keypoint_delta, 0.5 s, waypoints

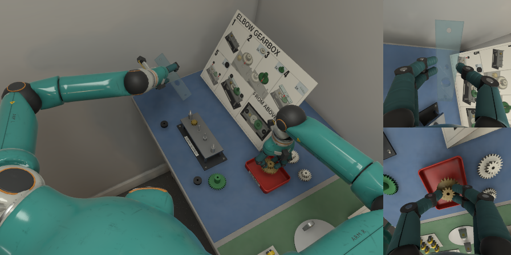R 239 831 456, -1 100 1, 97 1 22, 17, tips 0 -17 144, 12 17 146, -12 17 146. L -84 754 779, 34 58 74, 74 -65 16, 34, tips 0 25 145, 12 -26 146, -12 -26 146. Base. Camera 895, -1 81 58, 100 1 0

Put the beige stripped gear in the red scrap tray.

R500511500514500503486500497t500514494i500488496m500490497 L501498500487512497509492501t500480493i500516495m500516495 B500499500
